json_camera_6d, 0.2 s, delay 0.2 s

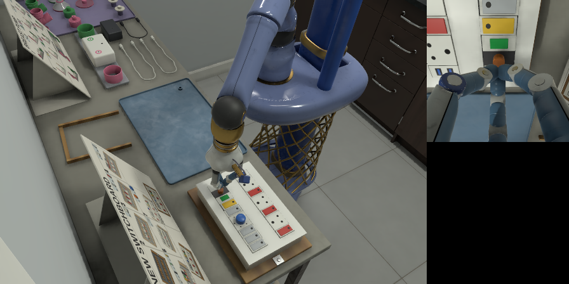R 22 105 1015, -4 67 74, -100 -3 -3, 0, tips 0 -7 147, 6 4 147, -7 4 147. Base. Camera 927, 5 -67 -74
{"arm": {"position": [0.022, 0.105, 1.015], "rotation": [-0.003, 0.739, -0.673, -0.999, -0.031, -0.030], "gripper": 0.000, "thumb": [0.000, -0.007, 0.147], "index": [0.006, 0.004, 0.147], "middle": [-0.007, 0.004, 0.147]}, "base": [0.000, 0.000, 0.000]}

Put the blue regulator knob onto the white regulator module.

{"arm": {"position": [0.036, 0.069, 0.982], "rotation": [-0.003, 0.740, -0.672, -0.999, -0.031, -0.030], "gripper": 0.011, "thumb": [0.000, -0.014, 0.147], "index": [0.011, 0.006, 0.147], "middle": [-0.012, 0.006, 0.146]}, "base": [0.000, 0.000, 0.000]}
